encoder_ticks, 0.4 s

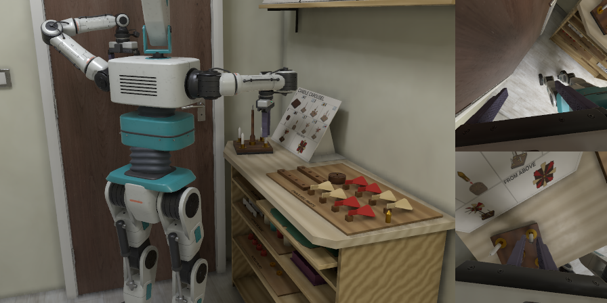R joints 89 45 -94 87 -91 85 124, 520 -268 940, 0 -1 -100, -99 -13 0, 29. L joints 17 125 16 124 137 -96 37, 263 326 1198, 0 0 -100, 0 -100 0, 128. Torso joints 409. Base. Camera -1441 -1078 1492, 85 44 -29, 46 -89 -1
3059,2564,974,3033,1013,3015,3458,29,2238,3465,2233,3464,3607,957,2467,128,409,0,0,2048

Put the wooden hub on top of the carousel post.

3107,2580,997,3052,1038,3078,3460,69,2238,3465,2233,3464,3608,957,2468,128,409,0,0,2048
